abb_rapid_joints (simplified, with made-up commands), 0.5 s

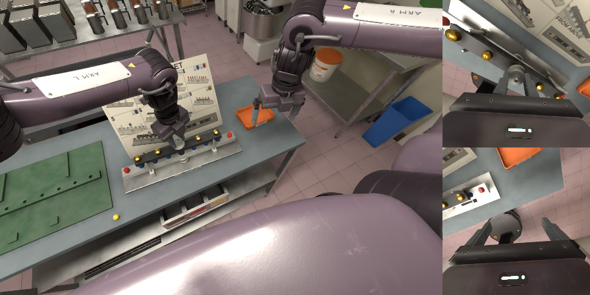R joints 122 68 -124 114 -82 9 149, 419 -332 1023, 0 0 -100, -26 -97 0, 110. L joints 95 0 -111 69 -72 12 8, 518 -33 937, 0 0 -100, 47 -88 0, 31. Torso joints 783. Base. Camera 119 -30 1480, 49 -20 -85, -39 -92 0
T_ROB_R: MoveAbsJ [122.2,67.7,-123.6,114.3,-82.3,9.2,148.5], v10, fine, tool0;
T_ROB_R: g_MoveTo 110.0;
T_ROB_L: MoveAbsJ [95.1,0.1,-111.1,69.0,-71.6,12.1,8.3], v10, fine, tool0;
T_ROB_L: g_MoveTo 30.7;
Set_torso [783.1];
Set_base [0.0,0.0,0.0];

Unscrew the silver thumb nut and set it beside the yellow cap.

T_ROB_R: MoveAbsJ [123.1,67.7,-123.1,114.5,-83.3,10.0,148.7], v10, fine, tool0;
T_ROB_L: MoveAbsJ [95.9,0.3,-111.0,69.1,-72.3,13.0,70.9], v10, fine, tool0;
T_ROB_L: g_MoveTo 0.2;
Set_torso [775.5];
Set_base [0.1,0.0,0.0];
